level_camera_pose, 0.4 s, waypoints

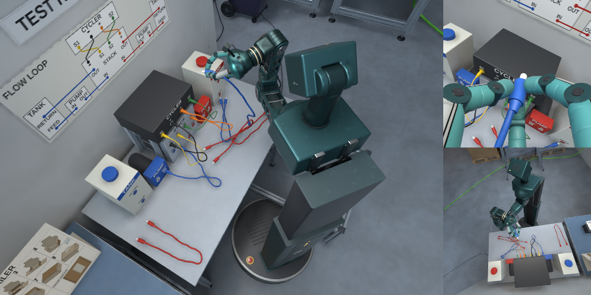R -85 684 706, -88 45 15, 28 24 93, 13, tips 0 -13 150, 15 9 151, -12 7 151. Base. Camera 2055, -6 86 50, 100 6 0
R479671426412545515528524593013t500500500i500500500m500500500 B500500500

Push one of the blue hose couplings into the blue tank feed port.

R473670419411545507520525595000t499511494i493496497m514484488
